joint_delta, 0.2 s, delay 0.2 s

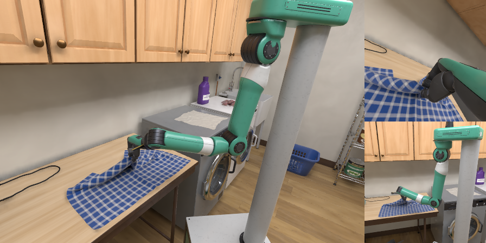R joints -10 1 104 -53 -85 70, 591 -90 870, 15 -28 -95, 42 -85 32, 0, tips 20 46 154, 30 63 155, 7 55 150. Camera 517 780 1393, -17 -92 -35, -99 15 8

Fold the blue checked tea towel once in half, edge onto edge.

R404442479438482613500t505535485i498476489m500498499
